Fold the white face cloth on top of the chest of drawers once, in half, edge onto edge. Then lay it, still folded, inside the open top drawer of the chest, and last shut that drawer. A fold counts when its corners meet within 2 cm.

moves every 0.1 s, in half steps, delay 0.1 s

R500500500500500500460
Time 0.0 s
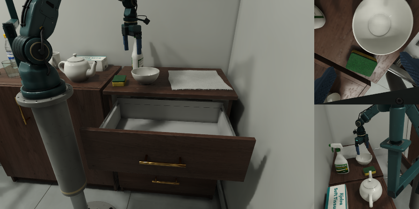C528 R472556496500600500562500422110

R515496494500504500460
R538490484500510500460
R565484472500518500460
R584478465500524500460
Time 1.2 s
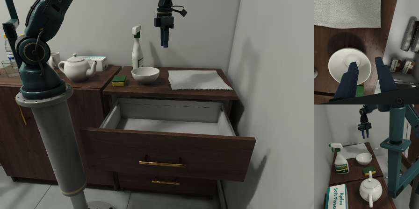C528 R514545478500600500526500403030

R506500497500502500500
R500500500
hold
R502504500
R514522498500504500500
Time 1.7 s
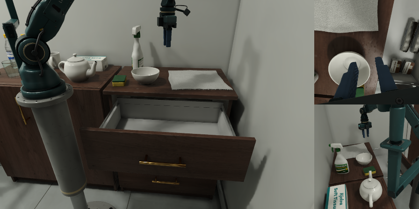C528 R516544478500600500524500403030

R529546492500510500500
R545568487500514500500
R554582484500516500500
R558590485500518500500
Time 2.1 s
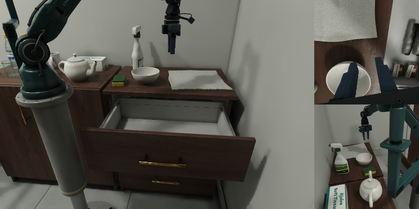C528 R522554476500600500517500401030

R558592483500518500500
R556592485500518498500
R552594486500516498500
R539594490500512500500
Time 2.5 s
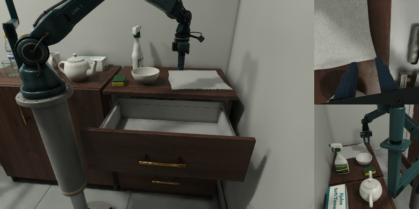C528 R534573473500600500504500400030

R525590492500508500500
R512576496
R504556499
R502530500
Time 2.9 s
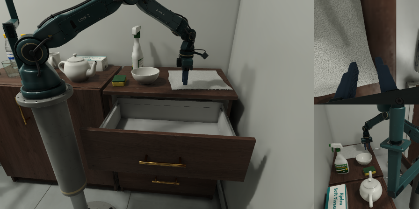C528 R538590471499600500500500400030

R500512500
hold
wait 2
R500502500
R500506500
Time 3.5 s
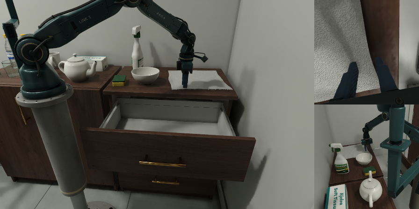C528 R538593471500600500500500400030

R500512500
R500512500
R500512500
R500512500
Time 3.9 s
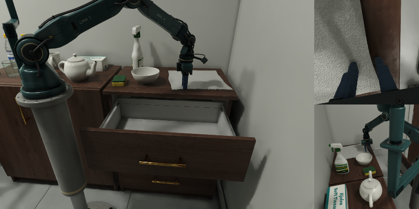C528 R538595471500600500500500400030

R500514500
R500514500
R500500500
hold
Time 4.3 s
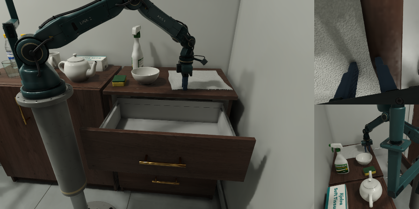C528 R538596471500600500500500400030

hold
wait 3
R500502500500500500470
hold
hold
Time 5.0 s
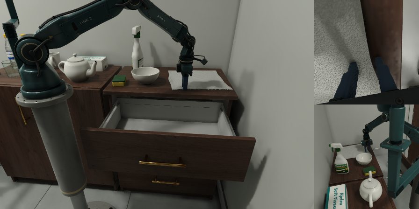C528 R538596471500600500500500400029

hold
hold
R498504498
R498506500
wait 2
R500506498
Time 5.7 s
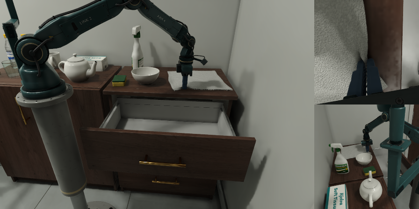C528 R538596471500600500500500400004

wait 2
R489496483
R477488467
R466482449
R461480441500498500500
R462476447498496500500
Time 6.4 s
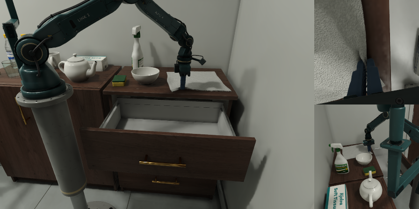C528 R534594466500600500500500400004

R466470465498496500500
R479456497
R490444528
R498440553
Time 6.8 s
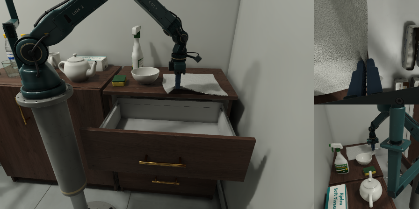C528 R528588459500600500502500400004

R499444563
R498452569
R497456571
R498462569
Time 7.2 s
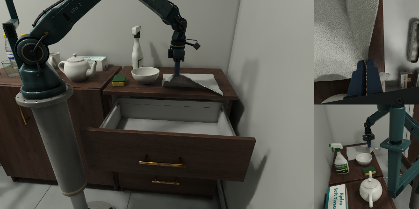C528 R528577470500600499502499400004

R499470559
R500482538
hold
hold
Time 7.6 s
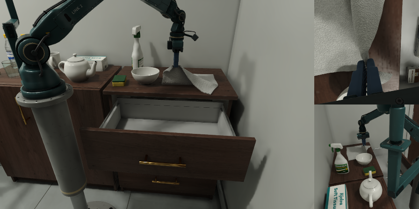C528 R527570482500600499502499400004

hold
hold
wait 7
R500506524502500498500
R502514552503502493500
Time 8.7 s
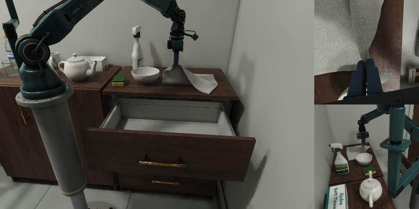C528 R527570482500600500502500400004

R504522580503504491500
R504528592505506491500
R504536594505504491500
R503546589503504491500
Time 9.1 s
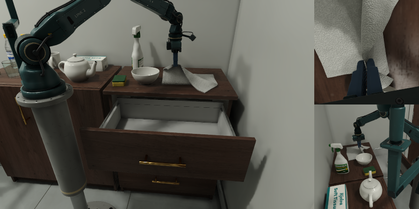C528 R528574496504600501499501400004

R502560579
R500570569
R502564552
R502550540
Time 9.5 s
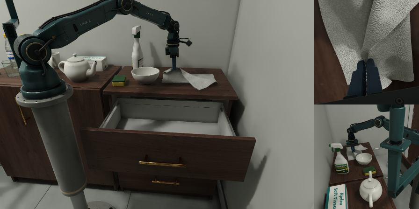C528 R529585512508600502498502400004

R501528522
R499512508
R500502502502500500500
R500500500
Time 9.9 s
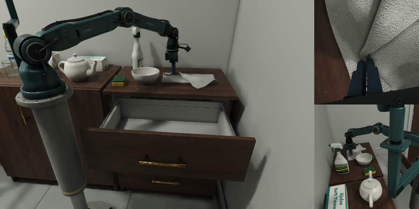C528 R529592518508600502498502400004

hold
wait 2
R500500500500500500526
hold
hold
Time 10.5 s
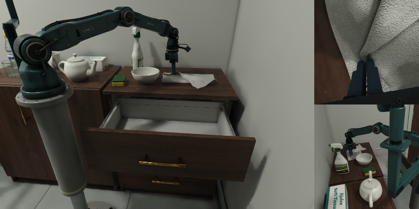C528 R529592518508600503498503400004

hold
hold
hold
R500486500
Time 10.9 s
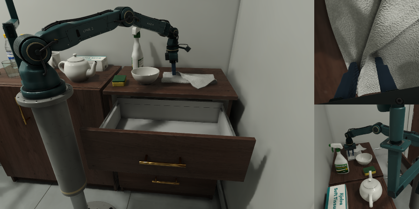C528 R529592518508600503498503400030

R498462500
R501438492500502500500
R505424481500504500500
R519426463498510502500
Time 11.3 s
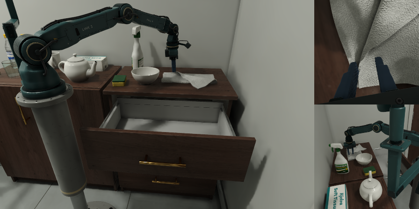C528 R529586517508600503498503400030

R534436444497516505500
R547450426497520507500
R556458419497520507500
R558472414497518507500
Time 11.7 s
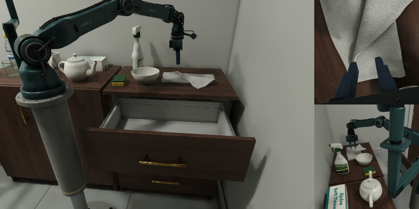C528 R535573507506600501488502401030

R555486411499512504500
R555496407498506502500
R553502407
R548508416
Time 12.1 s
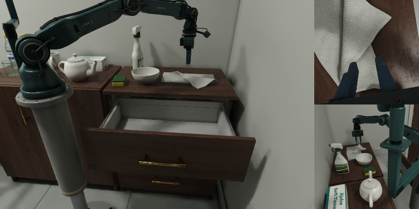C528 R546569489503600499479500402030

R540508429
R525506454
R513504478
hold
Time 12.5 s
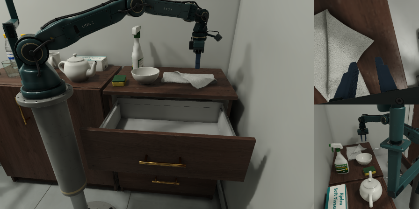C528 R554570475503600499479500402030

R500500500
hold
hold
R500500500500502500500
R502512500
